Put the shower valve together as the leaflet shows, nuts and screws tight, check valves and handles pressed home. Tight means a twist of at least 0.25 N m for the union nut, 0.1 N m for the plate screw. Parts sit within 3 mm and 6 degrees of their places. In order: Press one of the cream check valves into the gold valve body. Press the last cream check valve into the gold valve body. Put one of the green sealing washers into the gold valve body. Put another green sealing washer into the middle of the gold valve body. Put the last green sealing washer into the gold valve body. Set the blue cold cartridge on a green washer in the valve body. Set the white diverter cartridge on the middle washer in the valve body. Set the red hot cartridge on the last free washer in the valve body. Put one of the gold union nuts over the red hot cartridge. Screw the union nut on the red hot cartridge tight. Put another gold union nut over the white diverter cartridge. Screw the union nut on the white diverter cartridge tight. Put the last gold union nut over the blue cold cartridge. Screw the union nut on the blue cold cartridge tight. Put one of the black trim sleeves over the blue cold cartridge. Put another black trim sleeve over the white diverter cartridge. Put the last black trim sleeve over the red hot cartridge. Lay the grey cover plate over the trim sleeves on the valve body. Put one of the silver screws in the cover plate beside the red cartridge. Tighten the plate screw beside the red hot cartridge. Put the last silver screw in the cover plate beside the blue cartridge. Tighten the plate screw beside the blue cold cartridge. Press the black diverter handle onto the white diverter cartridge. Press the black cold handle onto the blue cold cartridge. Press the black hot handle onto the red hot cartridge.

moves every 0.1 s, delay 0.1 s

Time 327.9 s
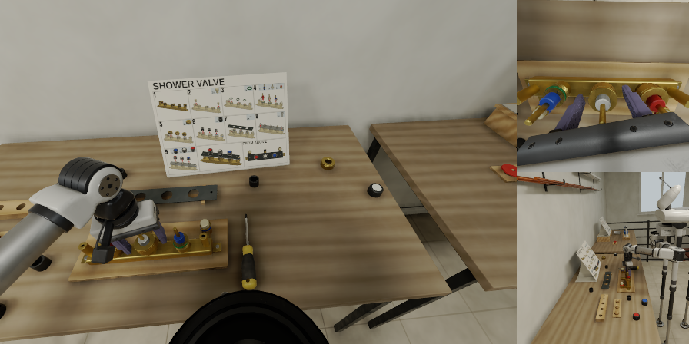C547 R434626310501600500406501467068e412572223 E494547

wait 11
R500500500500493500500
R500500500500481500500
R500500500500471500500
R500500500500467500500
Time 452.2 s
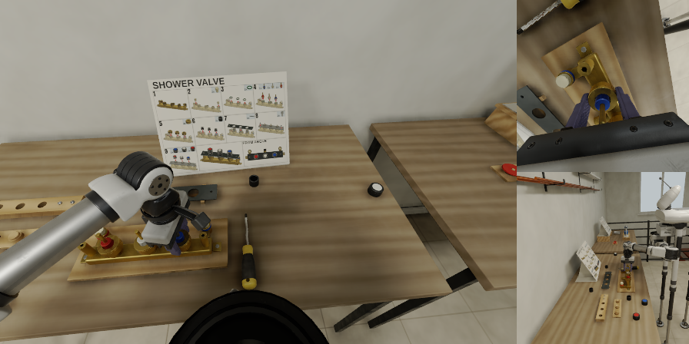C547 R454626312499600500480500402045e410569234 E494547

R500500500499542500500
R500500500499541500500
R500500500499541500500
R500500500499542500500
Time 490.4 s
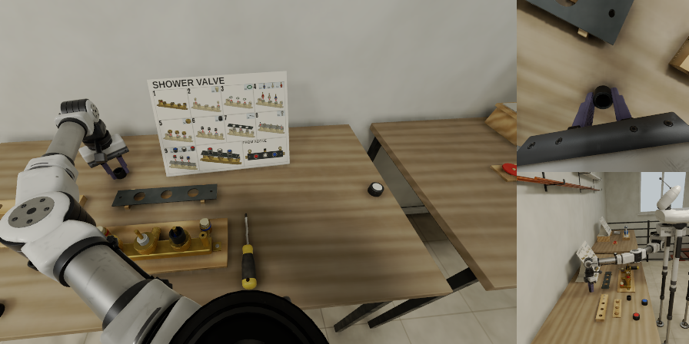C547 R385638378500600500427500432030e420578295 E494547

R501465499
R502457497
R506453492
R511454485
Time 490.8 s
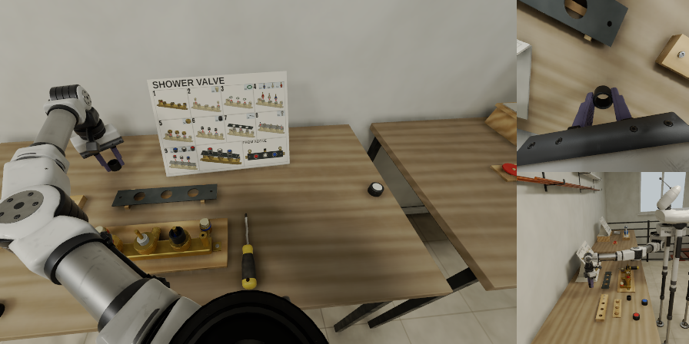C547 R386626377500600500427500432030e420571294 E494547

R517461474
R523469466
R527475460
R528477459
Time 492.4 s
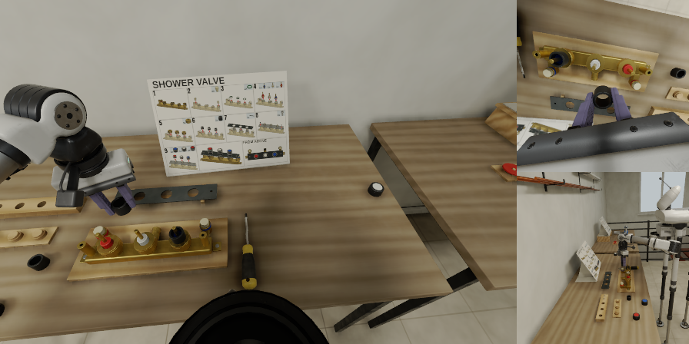C547 R429601317499600500410499456030e413556229 E494547

R511529488
R504525495
R501517499
R500509500
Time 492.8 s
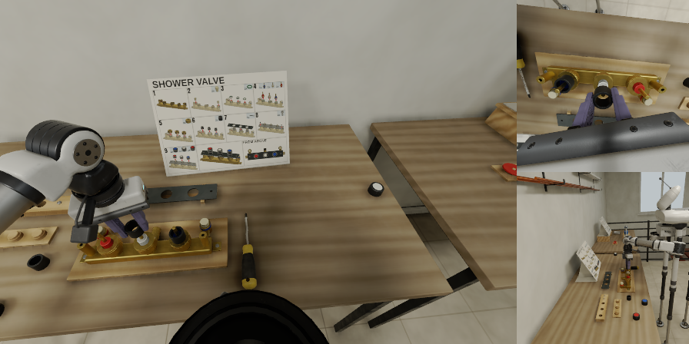C547 R435610310500600500408500460030e414560223 E494547

R500503500500501500500
hold
hold
R500500500
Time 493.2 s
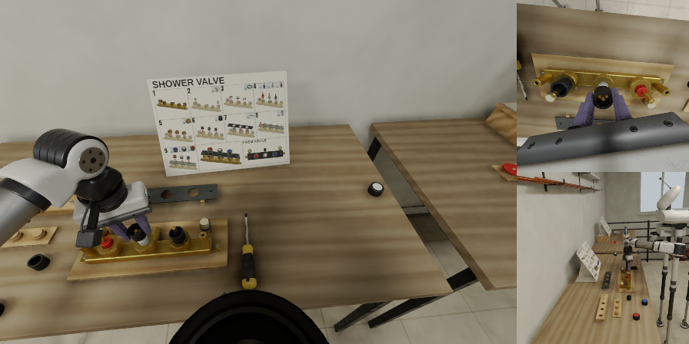C547 R435612310500600500408500461030e413561223 E494547

R500502500
R500504500
R499505500
R499505499
R499505499
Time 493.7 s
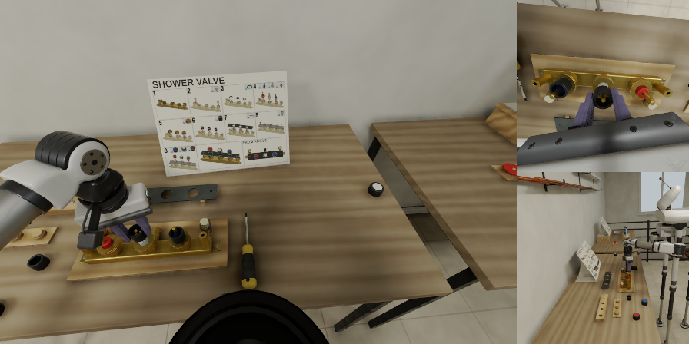C547 R435614310500600500408500461030e413562223 E494547

R500505500
R500504500
R500504500
R500504500
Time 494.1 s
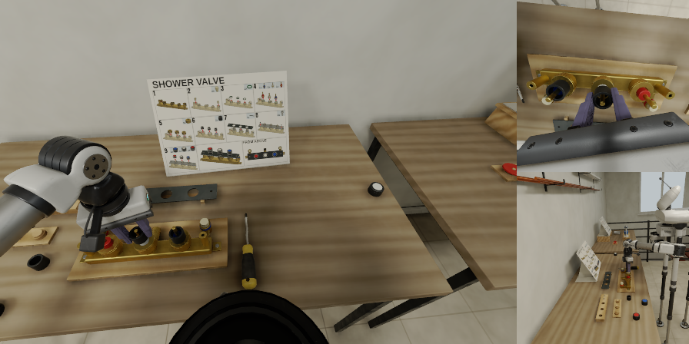C547 R434616310500600500408500461030e413563222 E494547

R500504500
R500505500
R500505500
R500505500
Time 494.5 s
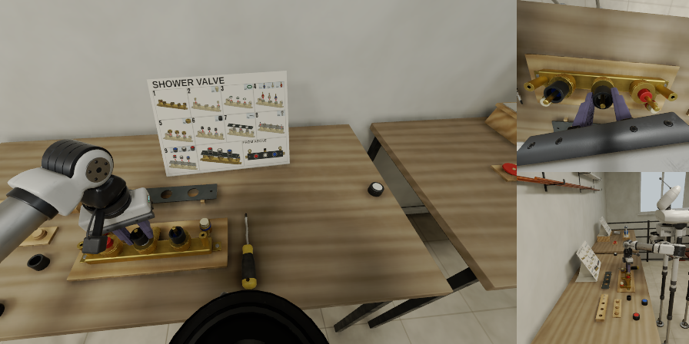C547 R434617310500600500408500461030e413564222 E494547

R500504500
R500504500
R500504500
R500504500
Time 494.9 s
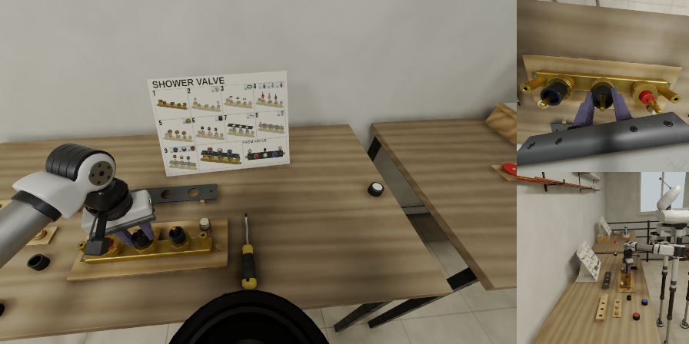C547 R434619310500600500408500461030e413565222 E494547

R500500500
hold
hold
hold
hold
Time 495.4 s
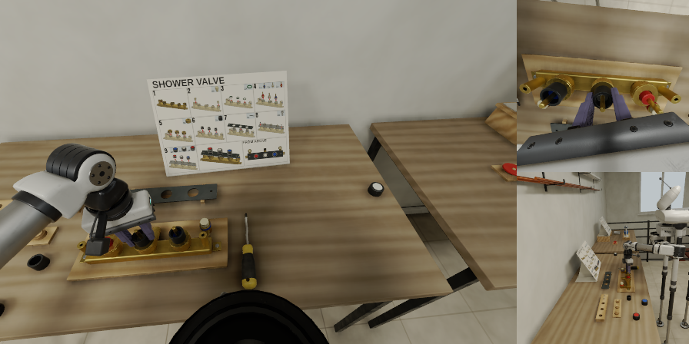C547 R434619310500600500408500461030e413565222 E494547

hold
R500500500500500500518
hold
hold
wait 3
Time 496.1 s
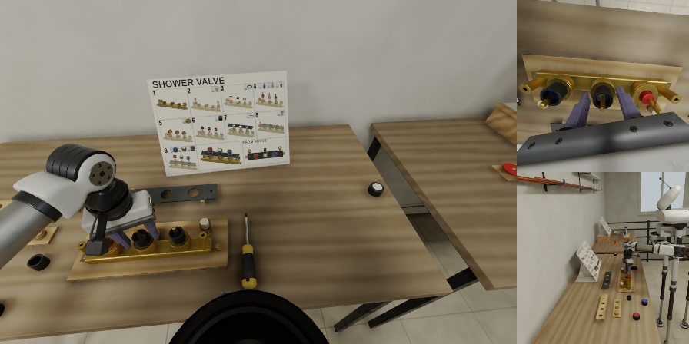C547 R434619310500600500408500461048e413565222 E494547

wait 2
R500491500
R500480499
R500467499
R496462499500499500500
R482467498500496500500
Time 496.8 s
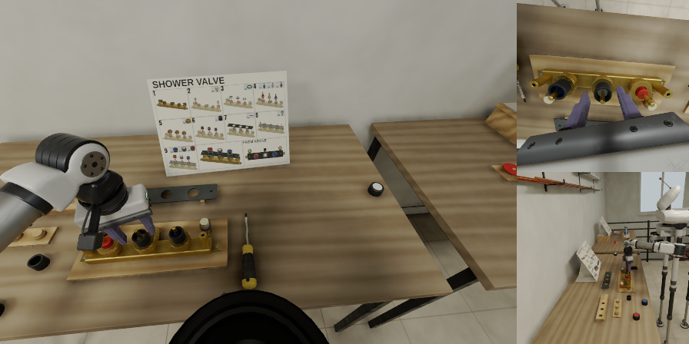C547 R434614310500600500408500461048e414561222 E494547

R467478497500492500500
R455492496500490500500
R450502496500489500500
R449508495500489500500
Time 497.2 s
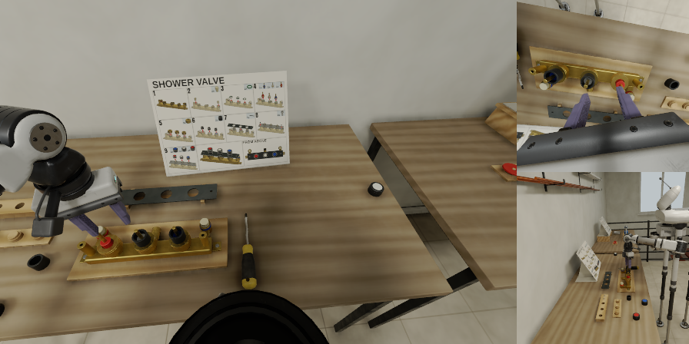C547 R423602309500600501412500453048e415558220 E494547

R449509495500489500500
R449508495500489500500
R449508495499489501500
R449508495500489501500
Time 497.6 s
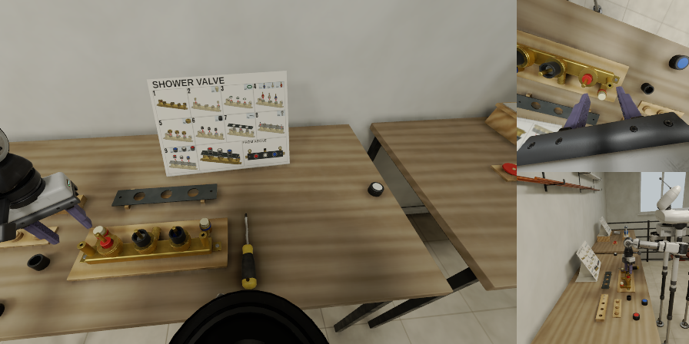C547 R403605307501600501420501440048e415561218 E494547

R449508495500489501500
R449508495500489500500
R451511496500489501500
R458521497500491501500
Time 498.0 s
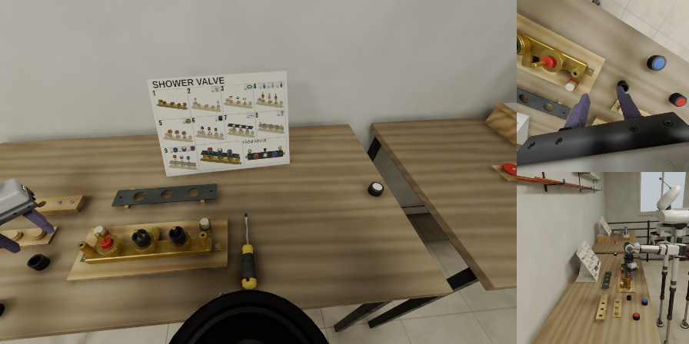C547 R382608305501600500430501429048e413563221 E494547

R467531497500493501500
R481539499
R493541500500498501500
R499536501
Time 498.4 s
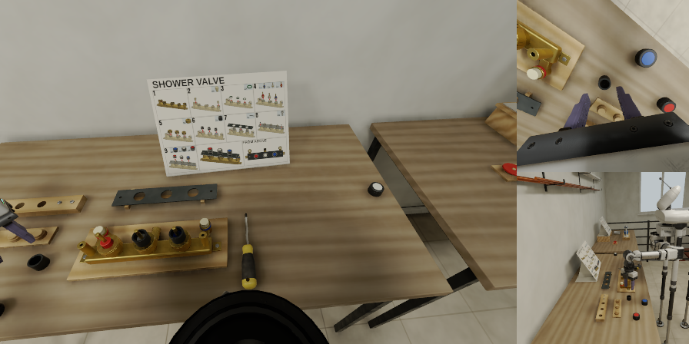C547 R368619303501600500438500422048e412568225 E494547

R500527500
R499516500
R500508500
hold
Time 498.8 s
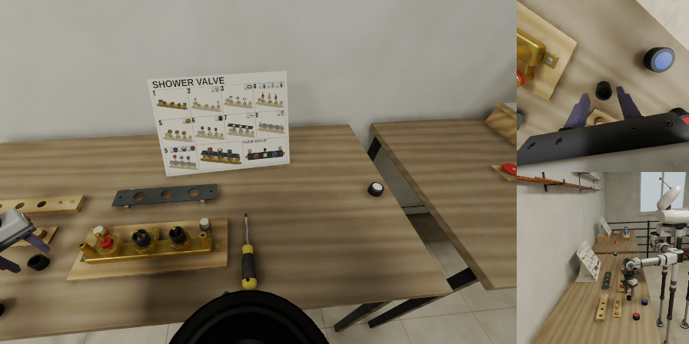C547 R368631304500600500438500421048e411574224 E494547

hold
R500500500
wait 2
R500503500500500500503
R499506501500500500496
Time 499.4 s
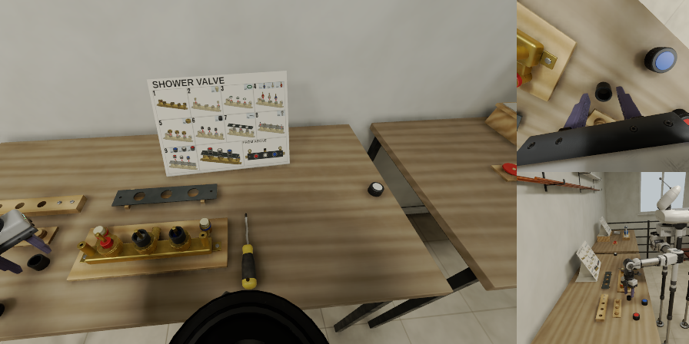C547 R368631304500600500438500421048e411574224 E494547

R499510501
R498511501500500500491
R498511501
R499509501
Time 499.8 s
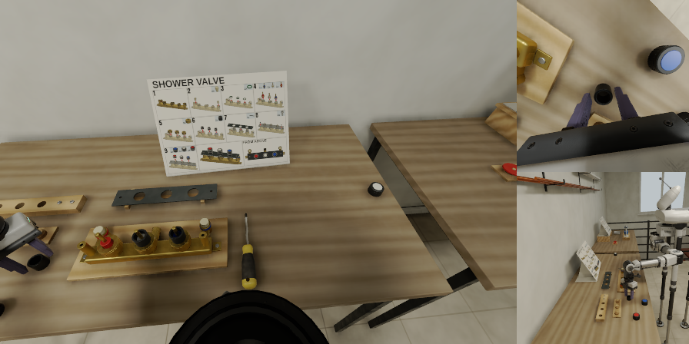C547 R367635304500600500438500421042e411576225 E494547

R500506500
R500504500
hold
hold
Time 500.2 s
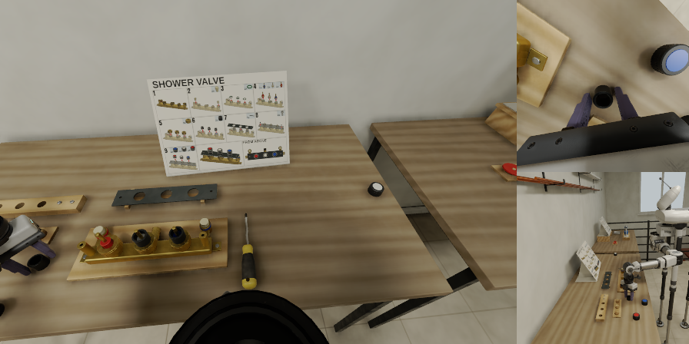C547 R367638304500600500438500421042e411577225 E494547

R500500500500500500481
hold
hold
hold
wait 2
